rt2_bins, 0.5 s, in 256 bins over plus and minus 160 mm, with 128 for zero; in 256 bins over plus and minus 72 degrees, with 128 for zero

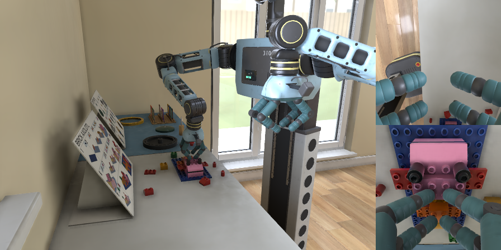R 318 -167 78, -8 -24 -97, 94 -35 0, 8, tips 18 -12 129, 19 13 129, -19 9 128, -19 -9 128. L 422 340 318, 0 1 -100, 94 -34 0, 22, tips 19 19 109, 19 -19 109, -19 -19 109, -19 19 109. Base. Camera 941 733 511, -54 -80 -27, -83 56 -1

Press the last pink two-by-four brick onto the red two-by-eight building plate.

0 128 128 118 128 128 128 240 129 121 131 128 138 133 128 138 133 128 119 133 128 128 128 128 128 128 204 128 128 128 128 128 128 128 128 128 128 128 128 128 128 128
